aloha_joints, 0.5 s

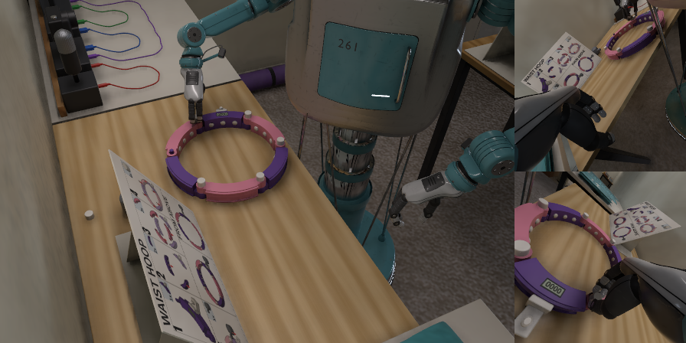R joints -53 8 50 119 78 -62 -68, 110 -441 58, 0 -3 -100, 94 33 -1, 13, tips 15 32 124, 21 59 125, 4 61 125. L joints 67 64 -96 123 65 -34 -7, 350 175 118, 0 0 -100, -37 93 0, 32, tips 15 -23 124, 22 -70 126, 4 -71 126. Torso joints 355. Base. Camera 1074 71 897, -67 -23 -70, -33 94 0
[1.166, 1.116, -1.680, 2.139, 1.140, -0.596, -0.117, 0.34, 0.015, -0.023, 0.124, 0.022, -0.070, 0.126, 0.004, -0.071, 0.126, -0.916, 0.146, 0.872, 2.076, 1.365, -1.078, -1.188, 0.13, 0.015, 0.032, 0.124, 0.021, 0.059, 0.125, 0.004, 0.061, 0.125, 0.355, 0.000, 0.000, 0.000]

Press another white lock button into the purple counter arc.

[1.167, 1.114, -1.679, 2.139, 1.139, -0.599, -0.114, 0.34, 0.015, -0.023, 0.124, 0.022, -0.070, 0.126, 0.004, -0.070, 0.126, -0.902, 0.144, 0.853, 2.049, 1.356, -1.066, -1.207, 0.00, 0.018, 0.056, 0.116, 0.020, 0.045, 0.120, 0.004, 0.051, 0.121, 0.355, 0.000, 0.000, 0.000]
